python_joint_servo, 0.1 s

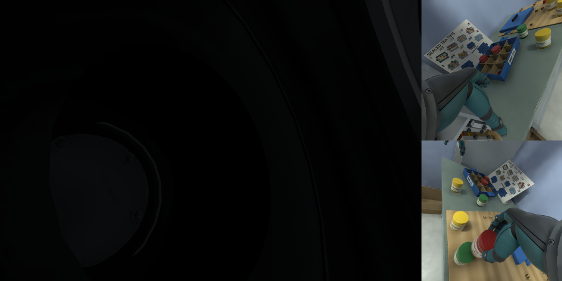R joints -59 11 35 116 77 -55 -78, 140 -423 157, 0 0 -100, 85 53 0, 47, tips 15 15 124, 24 78 125, 7 77 125, -10 42 56. L joints -27 48 -20 111 45 -32 -23, 303 246 114, 0 0 -100, -71 71 0, 96, tips 15 12 123, 21 -106 124, 4 -106 125, -13 -107 122. Torso joints 612. Base. Camera -242 -350 532, 77 23 -59, 26 -97 -5
right.servo_j([-1.029, 0.193, 0.614, 2.023, 1.343, -0.954, -1.363])
right.gripper.move(0.047)
right.move_thumb(0.015, 0.015, 0.124)
right.move_index(0.024, 0.078, 0.125)
right.move_middle(0.007, 0.077, 0.125)
right.move_ring(-0.010, 0.042, 0.056)
left.servo_j([-0.465, 0.834, -0.352, 1.941, 0.791, -0.556, -0.410])
left.gripper.move(0.096)
left.move_thumb(0.015, 0.012, 0.123)
left.move_index(0.021, -0.106, 0.124)
left.move_middle(0.004, -0.106, 0.125)
left.move_ring(-0.013, -0.107, 0.122)
torso.move(0.612)
base.move(0.000, 0.000, 0.000)

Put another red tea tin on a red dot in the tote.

right.servo_j([-0.992, 0.189, 0.528, 2.085, 1.212, -0.933, -1.249])
right.gripper.move(0.033)
right.move_thumb(0.016, 0.029, 0.122)
right.move_index(0.023, 0.070, 0.124)
right.move_middle(0.006, 0.069, 0.123)
right.move_ring(-0.010, 0.042, 0.057)
